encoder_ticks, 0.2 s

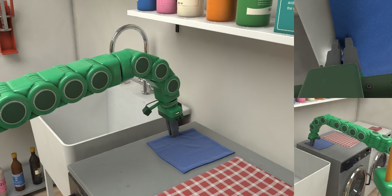R joints -67 26 10 1 -5 28 5, 612 699 317, 15 13 -98, 67 -74 0, 9. Camera 712 -376 889, -17 91 -37, 98 18 -1
1282,2349,2165,2063,1992,2363,2102,9

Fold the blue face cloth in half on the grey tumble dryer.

1284,2349,2166,2064,1992,2362,2100,4
